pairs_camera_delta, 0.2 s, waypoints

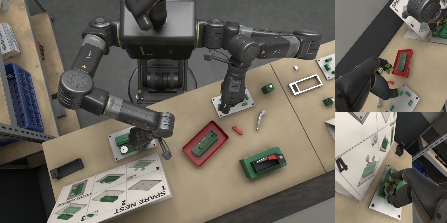R -109 133 954, 0 23 97, -96 27 -7, 15, tips 13 31 124, 31 59 124, 6 64 125, -10 43 56, -22 42 51. L 204 -45 851, 0 23 97, 9 -97 23, 52, tips 15 -13 124, 23 -80 125, 6 -81 125, -10 -41 66, -21 -39 59. Base. Camera 1009, 0 -23 -97

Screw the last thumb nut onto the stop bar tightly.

R: position x=-2 y=+2 z=+0 rotation rx=+0.1 ry=+1.7 rz=+7.3 grip=-14 thumb thumb_x=+16 thumb_y=+50 thumb_z=-33 index index_x=-12 index_y=-24 index_z=-13 middle middle_x=-1 middle_y=-26 middle_z=-14 ring ring_x=+0 ring_y=+0 ring_z=+0 little little_x=+1 little_y=-1 little_z=+0 | L: position x=+0 y=+1 z=+0 rotation rx=+0.1 ry=+0.0 rz=+0.0 grip=-1 thumb thumb_x=+0 thumb_y=+1 thumb_z=+0 index index_x=+0 index_y=+0 index_z=+0 middle middle_x=+0 middle_y=+0 middle_z=+0 ring ring_x=+0 ring_y=+0 ring_z=+0 little little_x=+0 little_y=+0 little_z=+0 | base forward=+0 left=+0 turn_left=+0.0
